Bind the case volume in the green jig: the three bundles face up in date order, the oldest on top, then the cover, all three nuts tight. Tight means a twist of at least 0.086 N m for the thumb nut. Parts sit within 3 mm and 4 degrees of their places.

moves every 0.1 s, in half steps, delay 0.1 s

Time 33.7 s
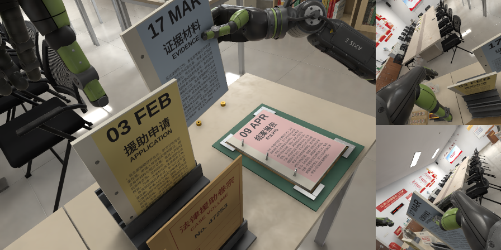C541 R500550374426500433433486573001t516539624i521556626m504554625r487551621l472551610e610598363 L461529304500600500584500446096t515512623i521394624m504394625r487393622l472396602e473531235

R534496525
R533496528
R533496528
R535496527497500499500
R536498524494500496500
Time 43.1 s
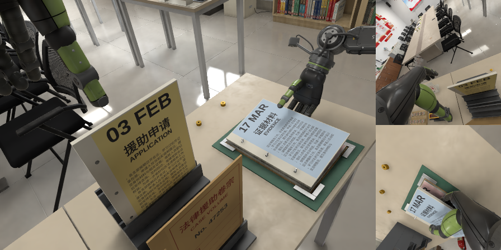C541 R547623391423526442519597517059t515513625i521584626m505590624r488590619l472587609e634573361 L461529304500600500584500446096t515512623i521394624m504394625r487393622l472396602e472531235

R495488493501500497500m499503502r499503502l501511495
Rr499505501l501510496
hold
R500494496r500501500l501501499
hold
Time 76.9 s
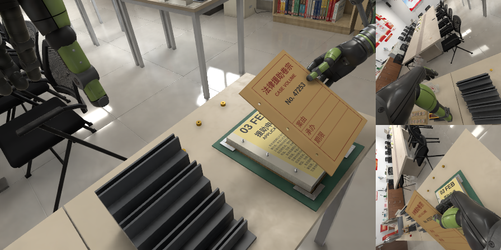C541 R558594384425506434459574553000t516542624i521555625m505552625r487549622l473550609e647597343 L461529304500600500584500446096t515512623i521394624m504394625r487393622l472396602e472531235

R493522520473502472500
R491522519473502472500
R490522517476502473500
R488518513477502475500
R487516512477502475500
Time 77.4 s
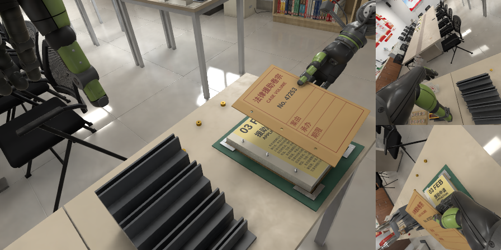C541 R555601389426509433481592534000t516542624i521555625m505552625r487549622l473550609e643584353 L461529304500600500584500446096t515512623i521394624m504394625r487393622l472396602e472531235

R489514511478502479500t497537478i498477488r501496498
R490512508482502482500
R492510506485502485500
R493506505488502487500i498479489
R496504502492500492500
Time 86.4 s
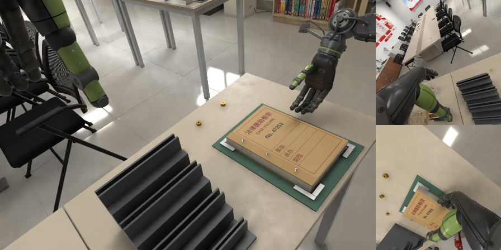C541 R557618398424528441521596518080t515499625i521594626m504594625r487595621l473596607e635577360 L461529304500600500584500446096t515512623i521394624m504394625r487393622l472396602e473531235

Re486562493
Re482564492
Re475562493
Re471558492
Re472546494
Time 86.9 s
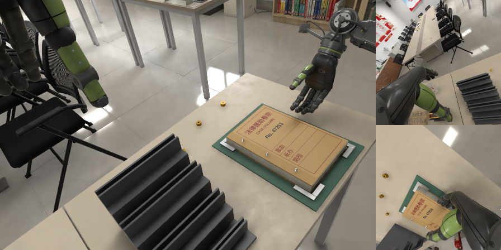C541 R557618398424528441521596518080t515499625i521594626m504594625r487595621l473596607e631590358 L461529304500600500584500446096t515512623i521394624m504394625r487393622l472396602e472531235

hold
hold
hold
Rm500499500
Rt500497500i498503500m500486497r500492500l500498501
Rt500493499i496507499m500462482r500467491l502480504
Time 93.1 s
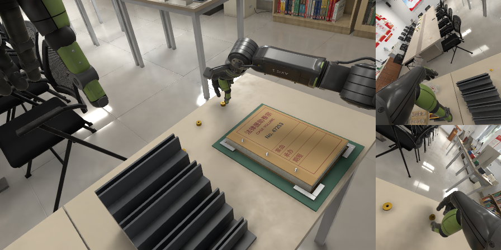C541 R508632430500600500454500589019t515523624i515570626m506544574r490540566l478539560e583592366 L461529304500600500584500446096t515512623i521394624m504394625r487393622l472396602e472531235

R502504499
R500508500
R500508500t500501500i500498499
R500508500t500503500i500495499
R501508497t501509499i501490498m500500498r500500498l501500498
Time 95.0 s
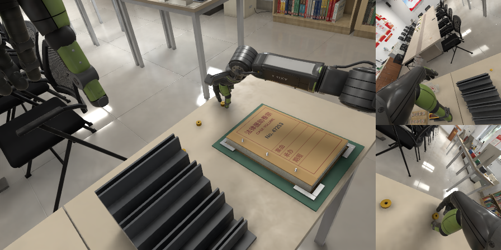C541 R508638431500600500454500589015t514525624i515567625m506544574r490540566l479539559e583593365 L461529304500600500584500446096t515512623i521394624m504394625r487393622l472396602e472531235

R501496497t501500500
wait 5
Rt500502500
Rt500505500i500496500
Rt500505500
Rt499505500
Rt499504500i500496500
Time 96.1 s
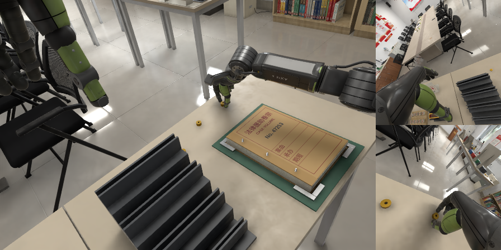C541 R508638431500600500454500589008t515530624i515564625m506544574r490540566l479539559e583593366 L461529304500600500584500446096t515512623i521394624m504394625r487393622l472396602e472531235

Rt500504500
Rt500505500i500496500
Rt500501500i500499500
Rt501505498i501495498m500500499r500500499
Rt501510497i502490497m500500497r500500497l500500498
Rt501513496i502488496l501500497
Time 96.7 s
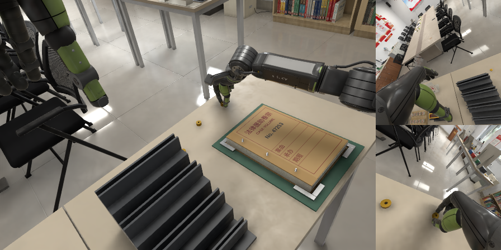C541 R508638431500600500454500589004t515533625i515562625m506544574r490540566l479539559e583593366 L461529304500600500584500446096t515512623i521394624m504394625r487393622l472396602e472531235

Rm500500497r500500497
Ri501488496m500500497r500500497l501501497
Rm500500497r500500497
Rm500500497r500500497l500500498
Rt502513496m500500497r500500497l500500498
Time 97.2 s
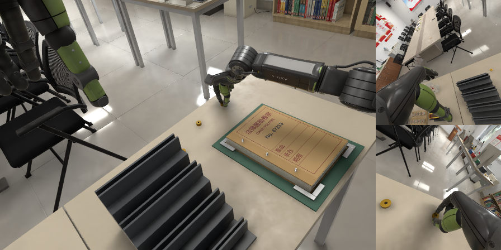C541 R508638431500600500454500589003t515534624i516561625m507544569r490540561l479540555e583593366 L461529304500600500584500446096t515512623i521394624m504394625r487393622l472396602e472531235

hold
Rm500500497r500501497l500501498
R501494497
R501492497m500500497l500501498
R501486497
R501480497m500501498r499501499l500501499
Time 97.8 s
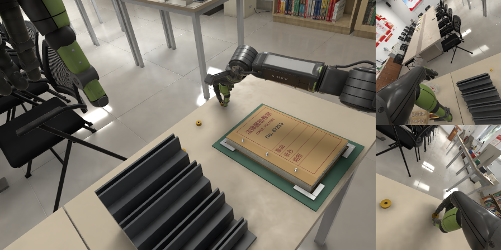C541 R508637431500600500454500589003t515534624i516561625m507544564r490541557l478541552e583593366 L461529304500600500584500446096t515512623i521394624m504394625r487393622l472396602e472531235

R500478496
R500478496500498500500
R501476493500496500500r500502499
R503474490500496500500
R502472484500494500500
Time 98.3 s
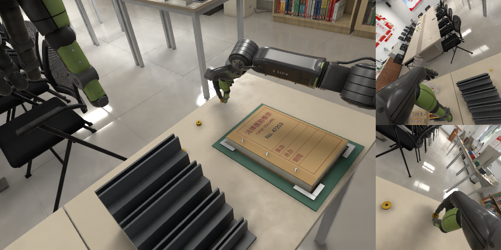C541 R508632430500600500452500588003t515534624i516561625m507545563r490542556l478542551e584591367 L461529304500600500584500446096t515512623i521394624m504394625r487393622l472396602e472531235

R503470477500492500500
R506470467500490500500
R508470458500490500500
R511470452500490500500
R508474447500488500500
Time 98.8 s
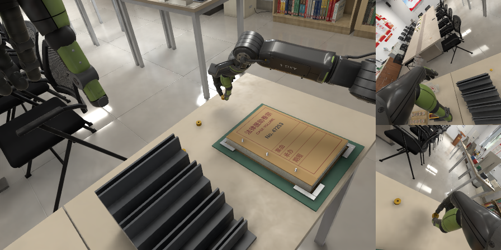C541 R509625422500600501446500584003t515534624i516561625m507545563r490543556l478542551e592590368 L461529304500600500584500446096t515512623i521394624m504394625r487393622l472396602e472531235

R509478442499486498500
R507480439499486498500
R508482434498488501500
R509484432498486501500
R510488431500486500500
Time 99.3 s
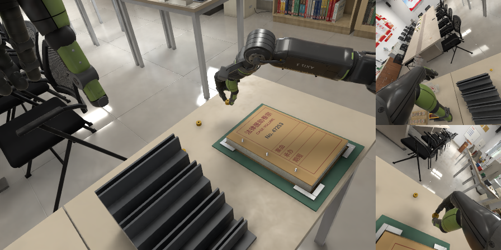C541 R511620406500600501436500577003t515534624i516561625m507545563r490543556l478542551e600589368 L461529304500600500584500446096t515512623i521394624m504394625r487393622l472396602e472531235

R509490433500486500500
R509494433497488499500e518504497
R508496436497488499500
R508500440500488500500
R509504444500488500500
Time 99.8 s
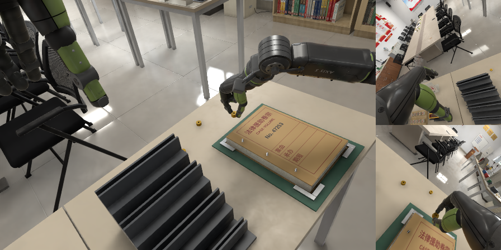C541 R514619389500600500427500569003t515534624i516561625m507545563r490543556l478542551e607589367 L461529304500600500584500446096t515512623i521394624m504394625r487393622l472396602e472531235

R510506451500490500500
R509508459500492500500
R507508469500492500500
R505512474499494498500
R503512481499496498500
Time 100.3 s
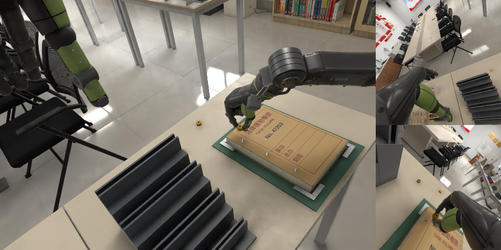C541 R516622379500600501422500562003t515534624i516561625m507545563r490543556l478542551e610589367 L461529304500600500584500446096t515512623i521394624m504394625r487393622l472396602e472531235

R503510486
R503508490
R502506495
R501504497
R501502497
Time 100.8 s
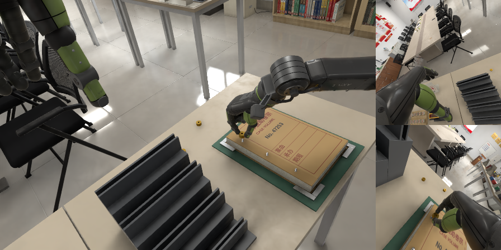C541 R516625376501600500421500561003t515534624i516561625m507545563r490543556l478542551e611589366 L461529304500600500584500446096t515512623i521394624m504394625r487393622l472396602e472531235

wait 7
R499498498
hold
hold
hold
R501498497
R501500497
R503502497
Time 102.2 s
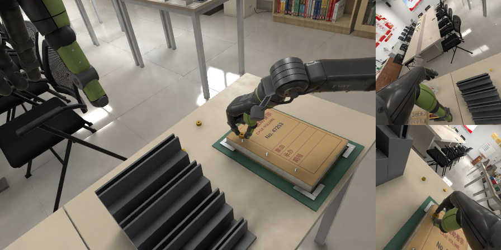C541 R516626376501600500421500561003t515534624i516561625m507545563r490543556l478542551e611589366 L461529304500600500584500446096t515512623i521394624m504394625r487393622l472396602e472531235

R503504497
hold
R501502497
R501502497
R499502498
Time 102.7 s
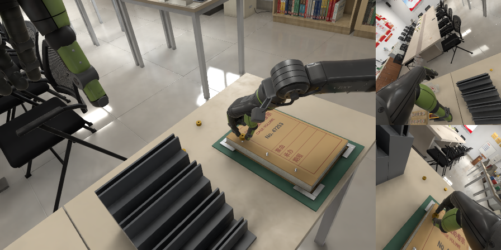C541 R517627376501600500421501561003t515534624i516561625m507545563r490543556l478542551e612590366 L461529304500600500584500446096t515512623i521394624m504394625r487393622l472396602e472531235

hold
R501498497
R501498497
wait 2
R500500496
hold
R500502496
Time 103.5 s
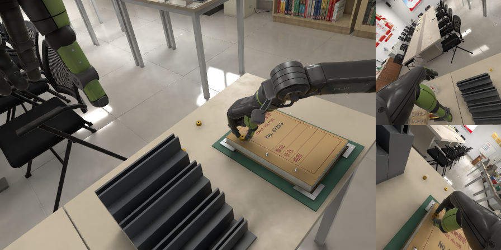C541 R516628376501600500421500561003t515534624i516561625m507545563r490543556l478542551e612590366 L461529304500600500584500446096t515512623i521394624m504394625r487393622l472396602e472531235

hold
R499500498
R499500498
hold
hold
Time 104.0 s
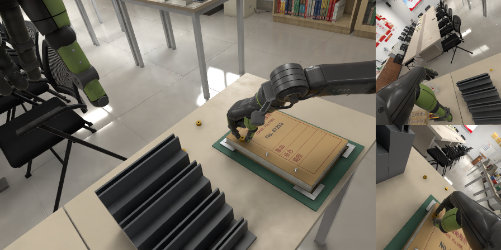C541 R516629376501600500421500561003t515534624i516561625m507545563r490543556l478542551e612590366 L461529304500600500584500446096t515512623i521394624m504394625r487393622l472396602e472531235

hold
R501498497
hold
R501500497
hold
hold
R501500497
hold
R501498497
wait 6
Rt501505498i501496498m500500501r500500501l500500501
Rt500495500i500505500m500500502r500499502l500499502
Rt498495500i502504500m500500503
Rt494497500i506502500m500500503r500499502l501499502
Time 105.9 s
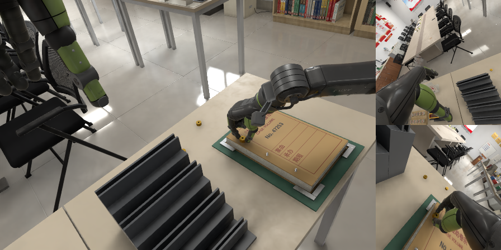C541 R517629376501600500421500561006t515532624i516563625m507545564r490542557l478541552e612590366 L461529304500600500584500446096t515512623i521394624m504394625r487393622l472396602e472531235

R499496498t490502500i510498500r500500502l501500502
Rt488506500i510495500m500500502
Rt493507500i507494500r500500502
Rt500509500i500492499m500500502l500500501
Rt508511499i496489498
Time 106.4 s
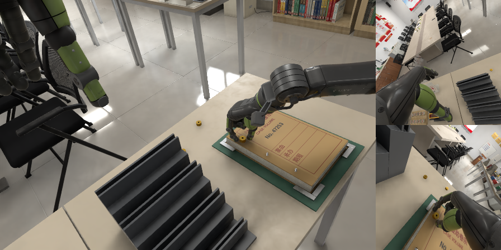C541 R516629376501600500421500561001t502536624i528559625m507545567r490542560l479541554e612590366 L461529304500600500584500446096t515512623i521394624m504394625r487393622l472396602e472531235

Rt510512498i494488496
Rt511507499i496492497
Ri496492497l500500501
Rt510507498i496492497r500500501
Rt511509497i496492496
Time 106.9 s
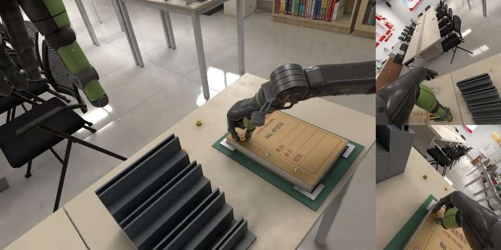C541 R516629376501600500421500561000t506538625i524557625m507545568r490542561l478541555e612590366 L461529304500600500584500446096t515512623i521394624m504394625r487393622l472396602e472531235

Ri496491496m500500501
Rt511511496i496490496
Ri496489496
Rt510513496
hold
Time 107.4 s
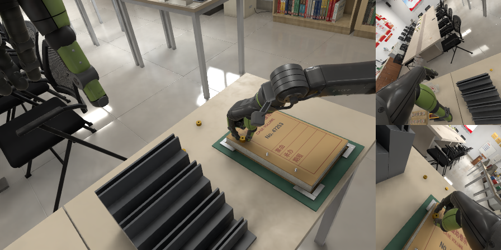C541 R516629376501600500421500561003t512534625i517560625m507545569r490542561l478541556e612590366 L461529304500600500584500446096t515512623i521394624m504394625r487393622l472396602e472531235

Rt504500500i499502500
Rt502497499i499505500
Rt501496499
Rt497498499i503502499
Rt491501500i509499500
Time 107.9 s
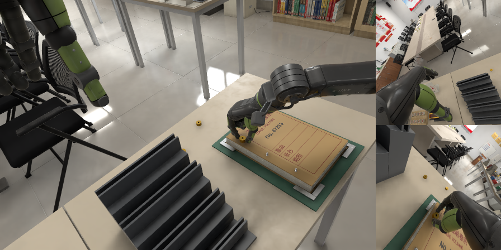C541 R516629376501600500421500561008t515531624i515564625m507545569r490542561l478541556e612590366 L461529304500600500584500446096t515512623i521394624m504394625r487393622l472396602e472531235

Rt487505500i512496500
Rt489506500i510494500
Rt496508500i503493499
Rt505510499i497490498
Rt510512498i494488496
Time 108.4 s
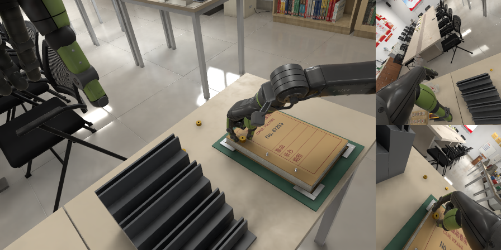C541 R516629376501600500421500561001t502536624i528559625m507545569r490542561l478541556e612590366 L461529304500600500584500446096t515512623i521394624m504394625r487393622l472396602e472531235

Rt511508499i495491497
Rt511507499i496492497
Ri496492497
Rt510509498
R501498497t511509497i496491496
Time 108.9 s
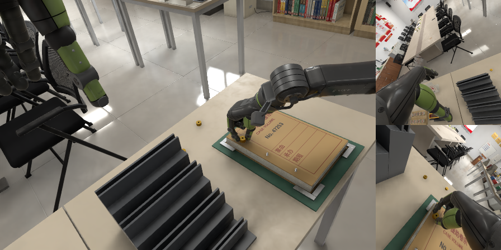C541 R516629376501600500421500561000t506537625i523558625m507545569r490542561l478541556e612590366 L461529304500600500584500446096t515512623i521394624m504394625r487393622l472396602e472531235

Rt511510496i496490496
Rt512511496i496490496
Ri497489496
Rt509513496
Rt504500500i498501500
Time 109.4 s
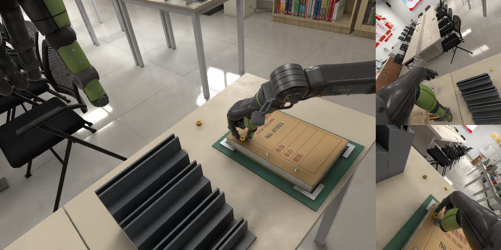C541 R517629377501600501421500561003t513534625i517561625m507545569r490542561l478541556e612590366 L461529305500600500584500446096t515512623i521394624m504394625r487393622l472396602e472531235

Rt502497500i499503500
Rt501495499i499504499
Rt498497499i501503499
Rt492499500i506501500
Rt488503500i511497500
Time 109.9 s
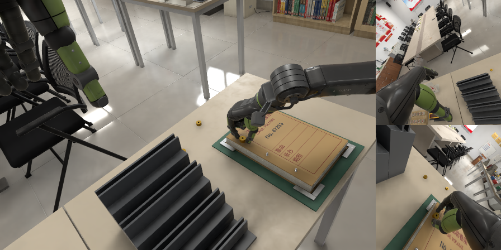C541 R516629376501600500421500561009t515530624i516565624m507545569r490542561l478541556e612590366 L461529304500600500584500446096t515512623i521394624m504394625r487393622l472396602e472531235

Rt488506500i512494500
Rt494508500i507493500
Rt502510499i500491499
Rt508512498i494488497
Rt510512498i494488496
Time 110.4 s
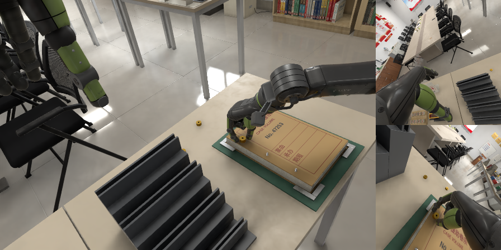C541 R516629376501600500421500561000t504539624i527556625m507545569r490542561l478541556e612590366 L461529304500600500584500446096t515512623i521394624m504394625r487393622l472396602e472531235

Rt510507499i495492497
Rt511507499i496493497
Rt511507498
Rt511509497i496492496
Rt511510496i496491496
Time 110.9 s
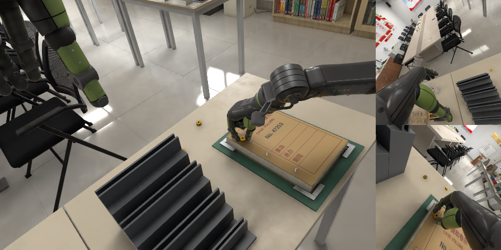C541 R516629376501600500421500561000t507537625i523558625m507545569r490542561l478541556e612590366 L461529304500600500584500446096t515512623i521394624m504394625r487393622l472396602e472531235

Ri495490496
Rt509512496
Rt508513496
Rt507514495
Rt502499499i499502500
